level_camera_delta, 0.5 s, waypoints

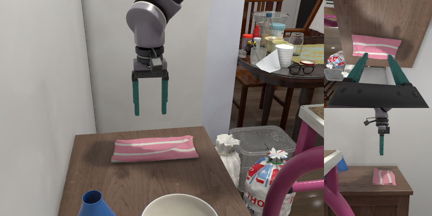R -30 364 706, 0 100 0, -99 0 -12, 60. Camera 1304, 0 45 89, 100 0 0

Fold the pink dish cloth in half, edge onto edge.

done
